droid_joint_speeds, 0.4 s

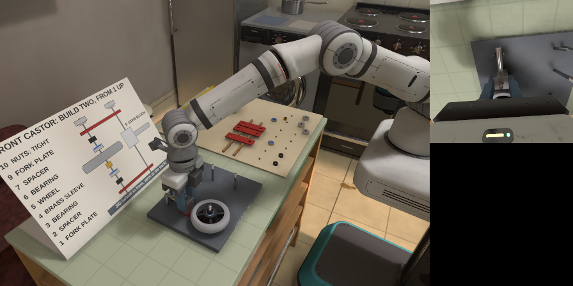R joints -53 60 58 0 62 47, 487 566 855, 0 0 -100, 10 -100 0, 29. Torso joints 480. Camera 87 975 1453, 48 -65 -59, -81 -59 -1

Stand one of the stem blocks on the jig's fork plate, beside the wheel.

[0.00, 0.00, 0.00, 0.00, 0.00, 0.00, 0.62, 0.000]
